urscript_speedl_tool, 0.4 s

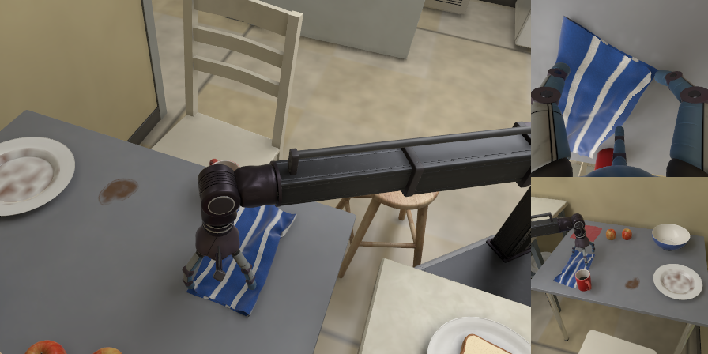R -61 862 523, -4 100 -4, -91 -2 41, 135, tips 0 -82 147, 55 31 147, -70 40 146. Camera 897, 4 73 68, 100 -5 0

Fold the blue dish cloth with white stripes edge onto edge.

speedl(in_tool([0.001, 0.001, -0.029, 0.00, 0.00, 0.00]), a=5)
rq_move(13)
set_thumb([0.000, 0.000, 0.000])
set_index([0.000, 0.000, 0.000])
set_middle([0.000, 0.000, 0.000])
